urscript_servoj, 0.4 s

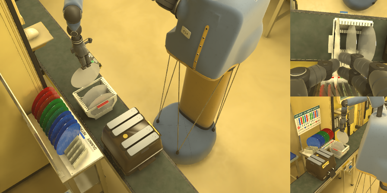R joints 131 74 -135 127 -75 7 60, 551 -461 353, 2 9 -100, 18 98 9, 0, tips 0 -9 176, 15 9 177, -15 8 177. Torso joints 852. Base. Camera 1188 581 1811, -41 -36 -84, -68 73 2
servoj([2.2807, 1.2872, -2.3514, 2.2187, -1.3097, 0.1274, 1.0544])
rq_move(255)
set_thumb([0.000, -0.009, 0.176])
set_index([0.015, 0.009, 0.177])
set_middle([-0.015, 0.008, 0.177])
set_torso([0.852])
set_base([0.000, 0.000, 0.0000])

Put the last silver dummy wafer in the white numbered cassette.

servoj([2.1642, 1.2989, -2.2933, 2.2085, -1.2866, 0.0716, 1.0420])
set_thumb([0.000, 0.006, 0.168])
set_index([0.015, -0.003, 0.172])
set_middle([-0.015, -0.004, 0.172])
set_torso([0.856])
set_base([0.000, 0.000, -0.0002])
